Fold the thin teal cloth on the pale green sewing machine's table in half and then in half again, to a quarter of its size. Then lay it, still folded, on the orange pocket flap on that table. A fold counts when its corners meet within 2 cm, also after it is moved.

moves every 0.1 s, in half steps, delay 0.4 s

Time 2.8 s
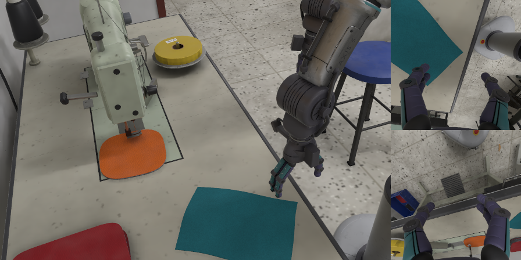C540 R549624437482598496510498401057t500465596i508533597m492533597e596554467 L532628363500600500595500532072t500542596i508459597m492459597e565543379

R471512507522426531500t500510499i500488498m500488498e495518517 L462510491500598500500t500503499i500498499m500498499
R469512506526428532500t500499500i500499500m500499500 L459510489500600500500
R469514506528430531500t500502500i500501500m500501500 L460512491500600500500
R469516506530432533500t500501499 L462512491502598502500
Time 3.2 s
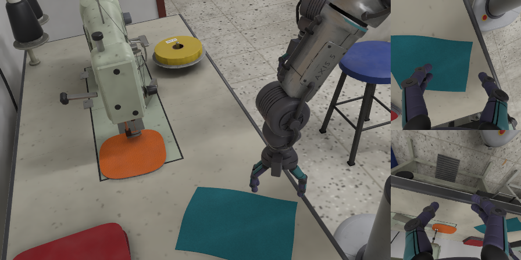C540 R542626438467594491561515422044t500471597i508526597m492526597e595558472 L523630361500600500592500461061t500536597i508464598m492464598e560544369

R469516508532434533500t500502500e490514502 L462514491502596502500
R473514507532440529500t500502500e490516502 L466512490500588500500
R477514506529450525500e491516504 L470510493500574500500
R485510505522464518500e492512503 L479508496500554500500
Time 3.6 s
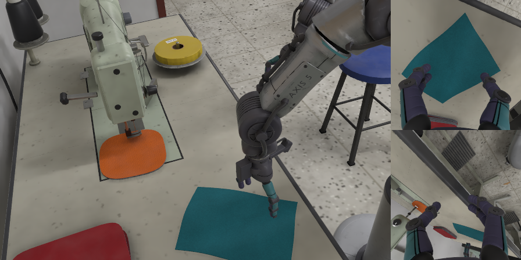C540 R535628440451586487584543468039t500473597i508523597m492523597e593561474 L515632359500600501542500409069t500541596i508460597m492460597e554549360

R490506502512478512500e496508503 L487506496500536502500
R494502501505490507500 L495502497500518502500
hold
hold
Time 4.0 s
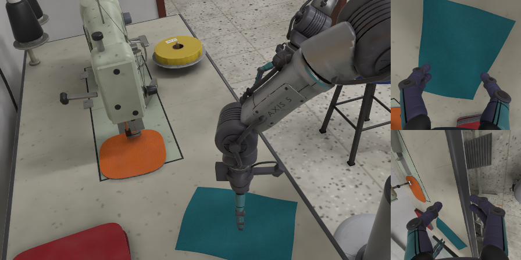C540 R529632441440578483577562514038t500475596i508524597m492524597e591564474 L508635357501600501483501401070t500541596i508460597m492460597e550555351

hold
L500508502
L500518502
L500528502
